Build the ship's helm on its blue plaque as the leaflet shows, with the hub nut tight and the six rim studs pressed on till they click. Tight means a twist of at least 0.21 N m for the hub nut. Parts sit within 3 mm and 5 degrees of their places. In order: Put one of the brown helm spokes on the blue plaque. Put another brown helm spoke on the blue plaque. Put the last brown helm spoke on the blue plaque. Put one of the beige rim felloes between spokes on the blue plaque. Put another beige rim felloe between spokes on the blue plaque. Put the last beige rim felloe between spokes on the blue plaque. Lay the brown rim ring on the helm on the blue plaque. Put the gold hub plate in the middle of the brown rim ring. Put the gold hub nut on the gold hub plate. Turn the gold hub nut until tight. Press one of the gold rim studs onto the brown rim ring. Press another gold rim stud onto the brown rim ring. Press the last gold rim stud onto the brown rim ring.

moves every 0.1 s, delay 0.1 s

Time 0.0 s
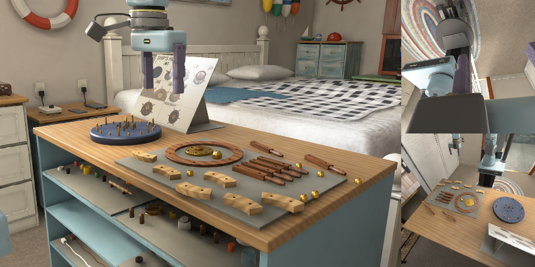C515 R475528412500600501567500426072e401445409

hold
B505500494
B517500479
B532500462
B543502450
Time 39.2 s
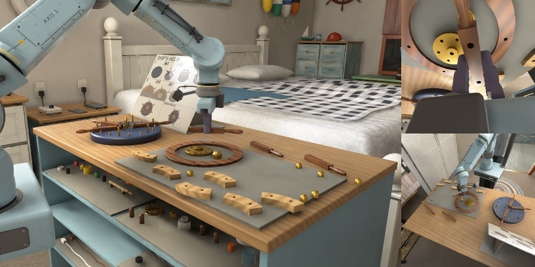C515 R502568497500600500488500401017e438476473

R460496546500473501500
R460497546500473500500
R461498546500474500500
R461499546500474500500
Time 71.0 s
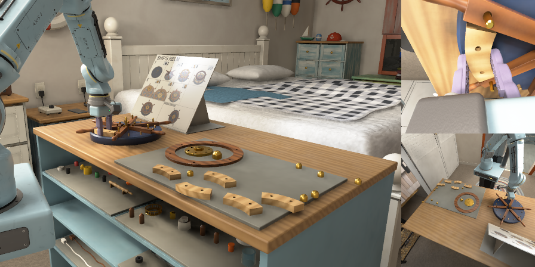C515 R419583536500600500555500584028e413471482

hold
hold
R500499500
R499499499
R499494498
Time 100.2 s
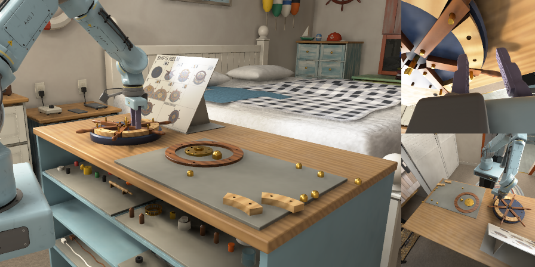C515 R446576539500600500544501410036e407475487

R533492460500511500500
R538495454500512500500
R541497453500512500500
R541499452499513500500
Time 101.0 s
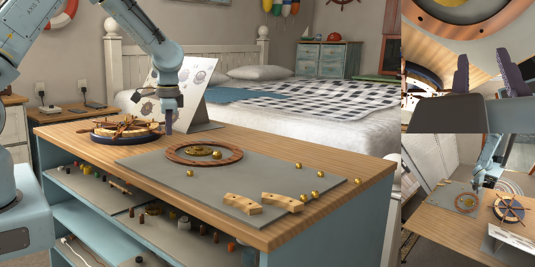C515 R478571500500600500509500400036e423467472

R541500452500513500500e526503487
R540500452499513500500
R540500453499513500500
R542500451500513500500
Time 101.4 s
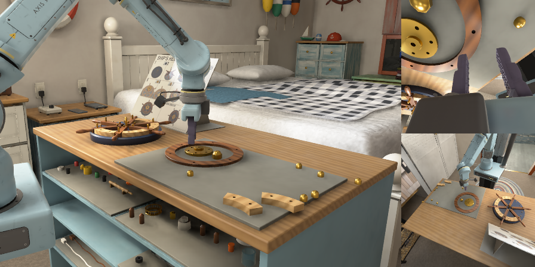C515 R496571479500600500489500401036e435468466

R541500451500513500500
R540501451500513499500
R541501452500513499500
R540502452500513500500
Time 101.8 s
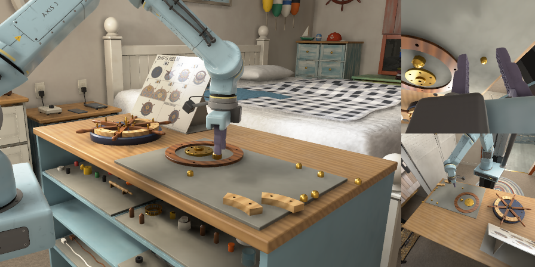C515 R514571457500600500469500405036e448472458

R540504452500513500500
R538507456500512500500
R534509460500511500500e528524484
R528511467500509499500
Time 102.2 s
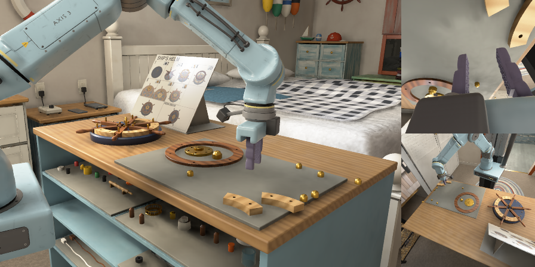C515 R531573436500600500452500412036e463480448

R522512474500507499500
R515512482500505500500
R508511490
R504508495
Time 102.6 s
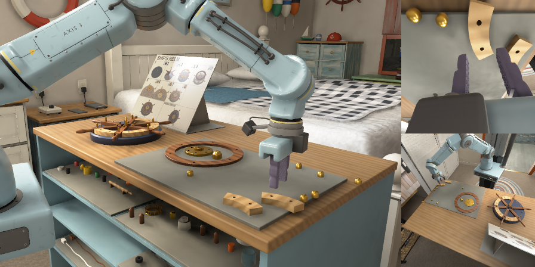C515 R541578424500600500442500418036e471489442

R501504499
hold
hold
R500500500500501500500
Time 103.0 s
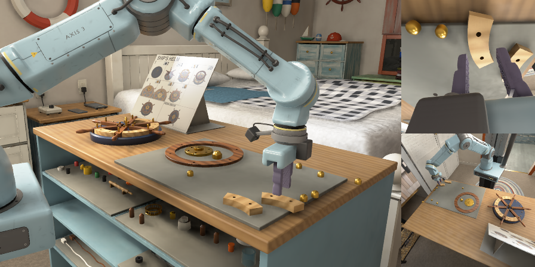C515 R542580423500600500442500419036e473491442

hold
hold
R500505500499500499500
R501510500
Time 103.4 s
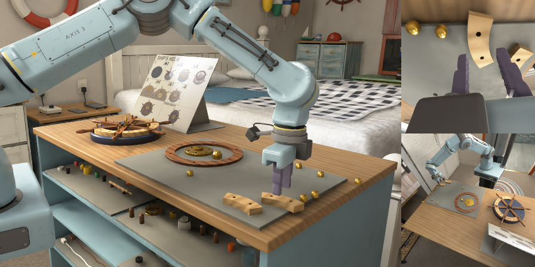C515 R542580423500600500441500419036e473491442

R501514500
R500514499
R499511500
R500506500
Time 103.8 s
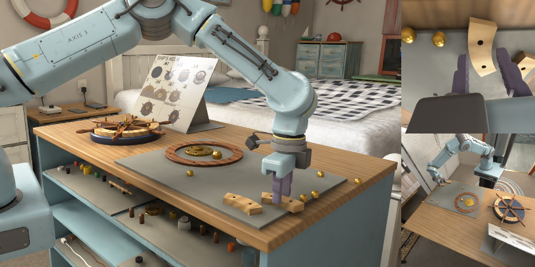C515 R542585422500600500441500419036e474494442

R500503500
hold
hold
hold
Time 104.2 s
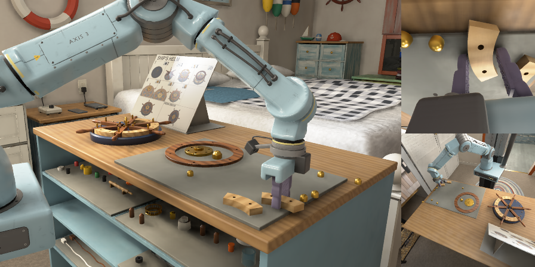C515 R542587423501600500441500419036e475495442

R500500500500500500464
hold
hold
hold
hold
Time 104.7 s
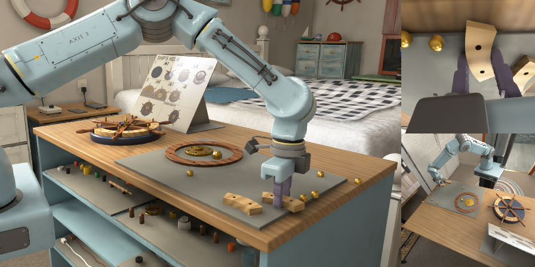C515 R542587423500600500441500419029e475495442

hold
R500496500
R500489501
R496482505500499500500
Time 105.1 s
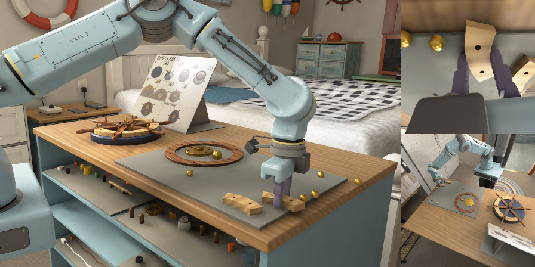C515 R542587423500600500441500419028e475494442

R490478513500497500500
R482478524500495500500
R475479534500493500500
R469481542500492501500
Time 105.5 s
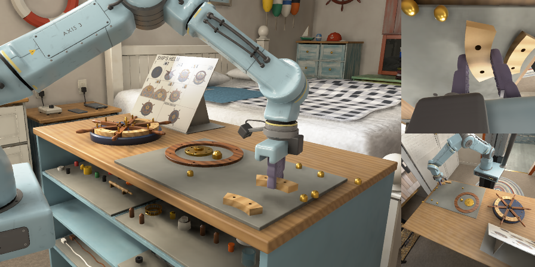C515 R537578428501600500444500417028e469487445

R465483547500491501500
R463487548500491500500
R462490549500490500500e465483524
R463492550500490501500
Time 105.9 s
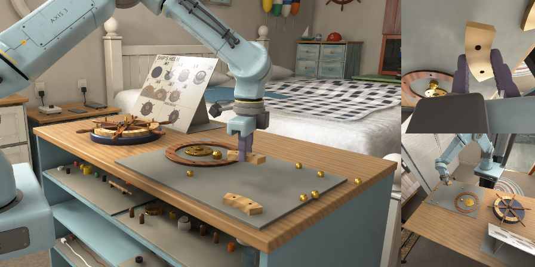C515 R523571448501600500456500410028e455476455

R463493551500490501500
R463495550500490500500
R462497550500491500500
R461498551500490500500
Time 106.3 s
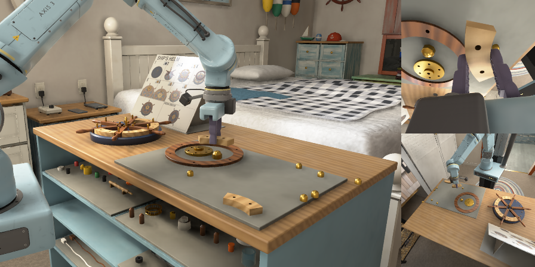C515 R507568470500600500470500405028e440470464

R463499549500490500500
R462499550500490501500
R462500551500490501500
R462500550500490500500
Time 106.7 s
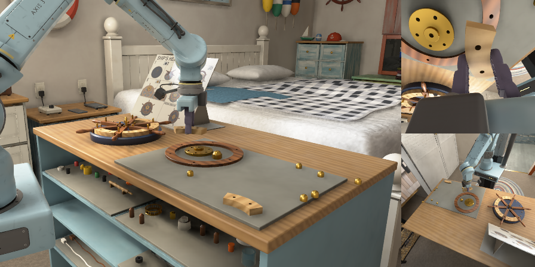C515 R490567493500600500485500401028e428468471

R462500551500490500500e473505519
R462500551501491500500
R462501550500491500500
R462501550500490500500
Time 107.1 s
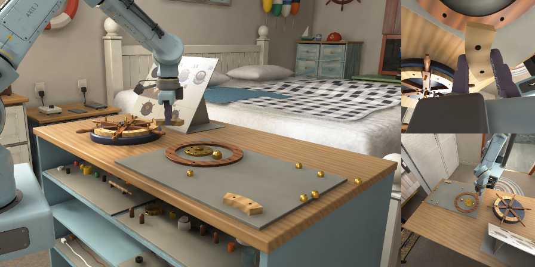C515 R474567515500600500499500400028e417470479

R462500550500490500500
R463500550501490500500
R462500551501490500500
R461501551500490500500
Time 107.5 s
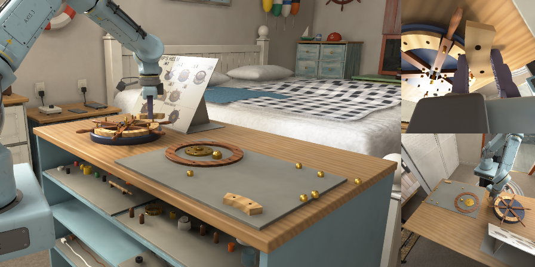C515 R457567538500600500514500401028e408476487

R461501551500490500500
R462501550500490500500
R462502550501490501500
R464504547501491501500e488534522
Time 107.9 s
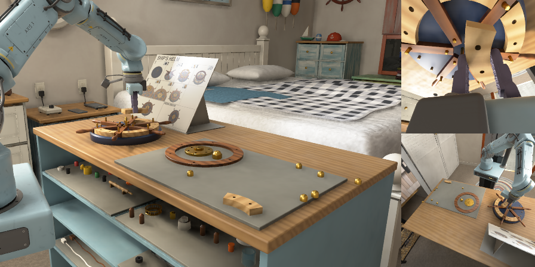C515 R441567560500600499529499404028e402485496

R468506543501492500500e490536521
R472509537500493500500
R479510529500494500500
R486511520501496500500
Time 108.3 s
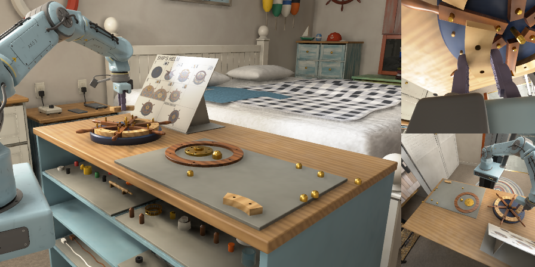C515 R428569577500600500540500408028e398501505

R492510511501498500500
R496507505
hold
R500500500
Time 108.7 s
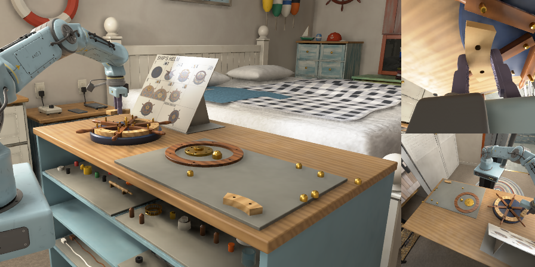C515 R422573585500600500545500410028e399510508

hold
hold
R500505499
R499511498500499499500
R499513499
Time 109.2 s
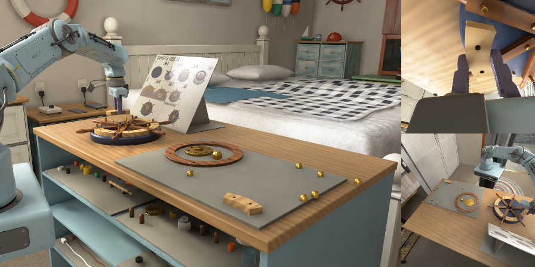C515 R422574585500600500545500410028e398510508

R500511500
R501509500
R500506500
R499505500
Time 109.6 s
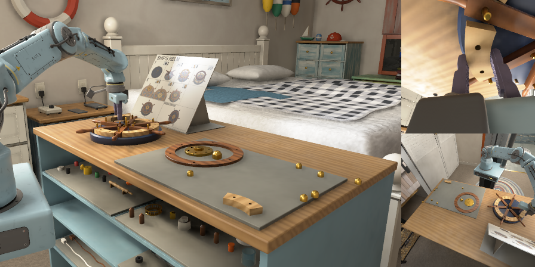C515 R422579585501600500545500411028e398511509

R500506500
R500506500
R500505500
R500503499
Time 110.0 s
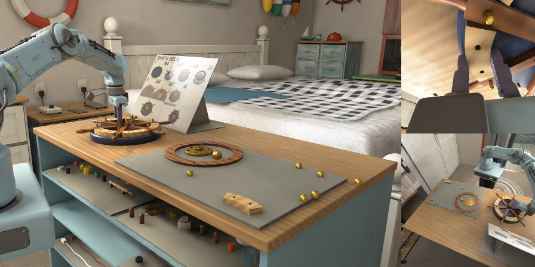C515 R422582585501600500545500411028e398512509

hold
hold
R500501500
R500501500500500500515
R500501500500500500508
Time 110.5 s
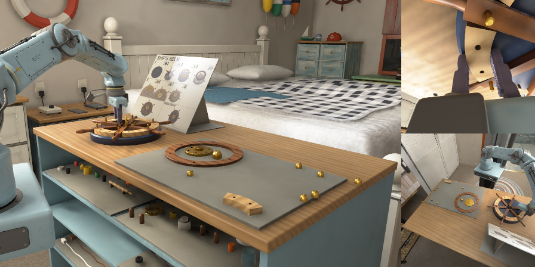C515 R422582585501600500545500411028e398512509

hold
hold
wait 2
R500498501
R500491501
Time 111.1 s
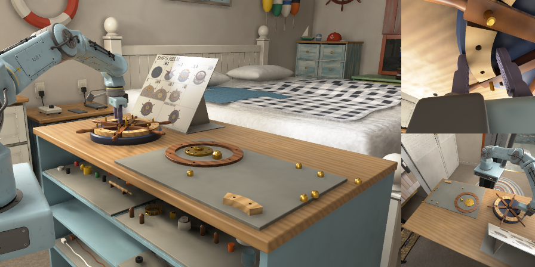C515 R422583585501600500545500411036e398512509

R501484500
R503481496500501500500
R507482489500503500500
R513484479500505500500
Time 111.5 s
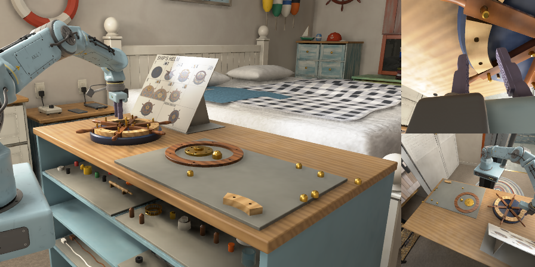C515 R422577584501600500545500411036e398509508

R520484468500507500500
R527486458500509500500
R531489451500511500500
R532493448500512500500e505464477
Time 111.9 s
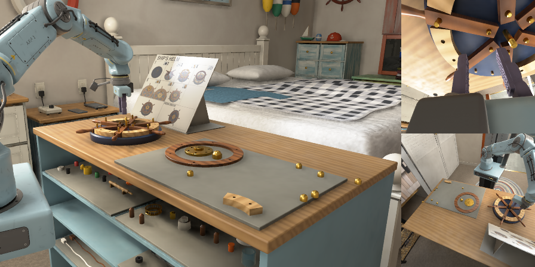C515 R431570571501600501535500406036e398493501

R533495448499512500500e506470478
R533497448499512500500e510474480
R534498446500512500500e512476480
R533499447500512500500
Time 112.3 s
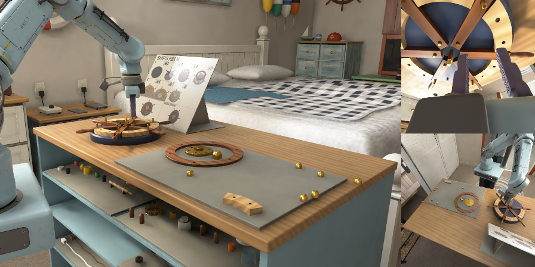C515 R445568548501600500517500402036e401478491

R533500447499512500500
R534500447499512500500
R533499447500512500500
R533499447500512500500
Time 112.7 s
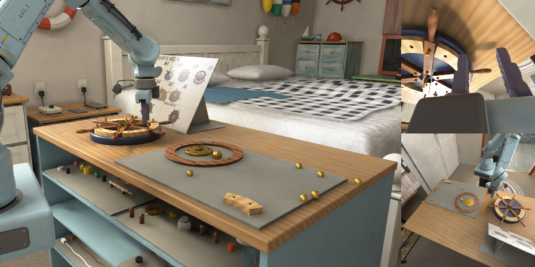C515 R459568524501600500499500400036e408470482

R534500447500512501500
R534500446499512500500
R533499447499512500500
R533500448500512500500e521497486
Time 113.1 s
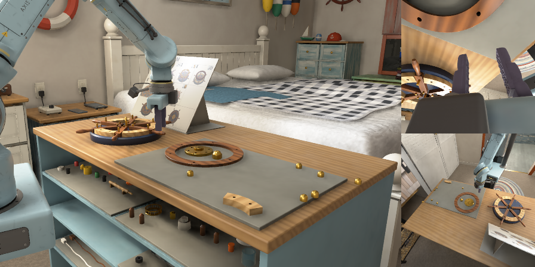C515 R473568500500600500481500402036e417465474

R534500446500512500500
R533500447500512500500
R534500446500512500500
R534500446500512500500
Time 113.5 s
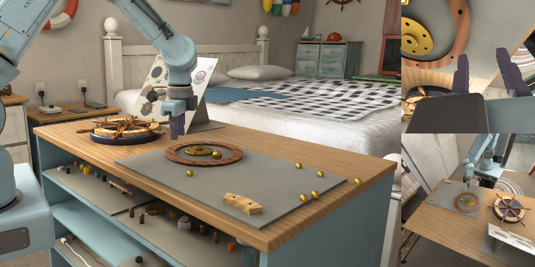C515 R487568477500600500464501407036e427464466

R532501448499512500500
R533502448499512500500
R533504448500512500500
R533506447500512500500
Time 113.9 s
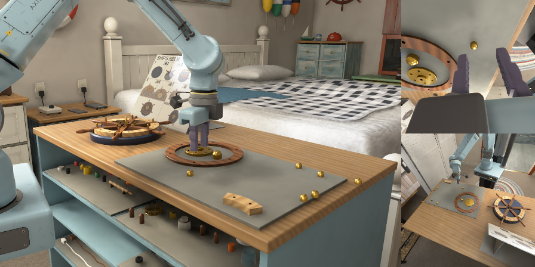C515 R502569453500600500447500415036e440466458

R532509448500512500500
R529512453500511500500e532518485
R525513460500509500500
R520514468500507500500
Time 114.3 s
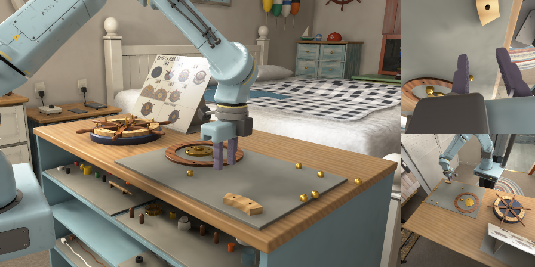C515 R515572431500600500433500426036e454472450

R515515476500505500500
R509513486500503499500
R504511494500502499500
R501506498
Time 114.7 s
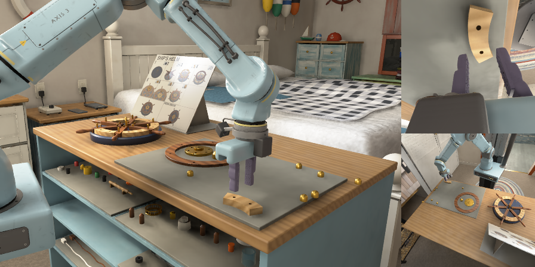C515 R522578420500600500427500431036e463479445

hold
hold
hold
R499505499499500500500
